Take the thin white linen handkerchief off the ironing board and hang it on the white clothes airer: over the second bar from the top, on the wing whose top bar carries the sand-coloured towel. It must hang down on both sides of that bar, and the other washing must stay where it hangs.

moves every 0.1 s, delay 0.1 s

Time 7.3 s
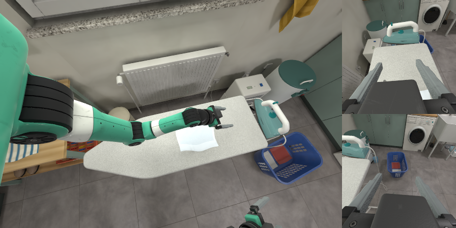C569 R595645205582554518522500402080e487626181 L573652303582554518522500402080e464626279 E576569

hold
B496503500
B485511500
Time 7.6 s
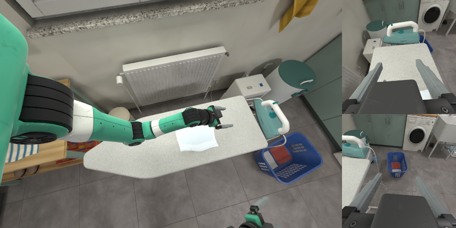C569 R595645205582554518522500402080e487626181 L573652303582554518522500402080e464626279 E576569

B472521500
B462528500
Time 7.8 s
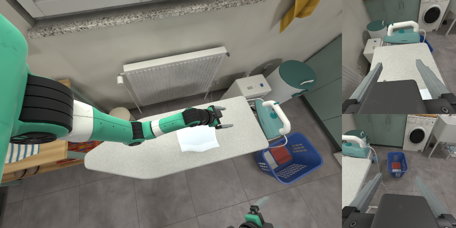C569 R590644206582554520523500403080e483625179 L566651303582554520524500403080e458625276 E576569

B460530500
B465527500
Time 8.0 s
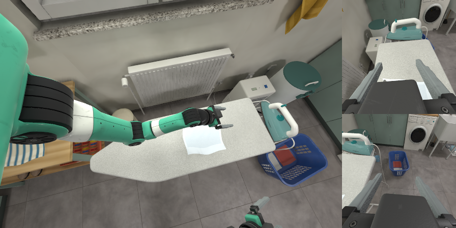C569 R592647208582554520524500403080e486627180 L568653305582554520524500403080e461628277 E576569

B475519500
hold
